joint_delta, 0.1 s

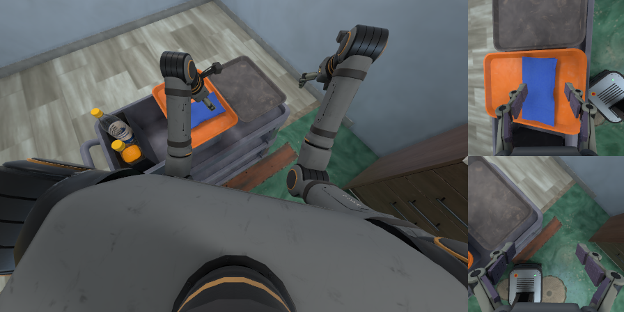R joints 28 -9 108 -13 -109 -5, 583 -192 1101, 44 -5 -90, -1 -100 5, 106. L joints 10 -3 124 -1 -109 -46, 499 200 1046, 41 -4 -91, -65 -71 -26, 70. Torso joints 819. Camera 109 12 1527, 35 7 -93, 20 -98 0

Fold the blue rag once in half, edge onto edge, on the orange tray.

done
